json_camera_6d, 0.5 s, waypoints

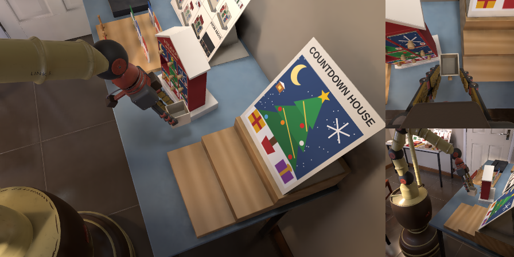R -70 -48 853, 39 35 86, 37 79 -49, 51. Base. Camera 1639, 0 -51 -86
{"arm": {"position": [-0.070, -0.048, 0.853], "rotation": [0.845, -0.504, -0.177, 0.370, 0.792, -0.487], "gripper": 0.051}, "base": [0.000, 0.000, 0.000]}

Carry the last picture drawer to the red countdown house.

{"arm": {"position": [-0.159, -0.182, 0.927], "rotation": [0.814, -0.548, -0.194, 0.413, 0.780, -0.471], "gripper": 0.041}, "base": [0.000, 0.000, 0.000]}
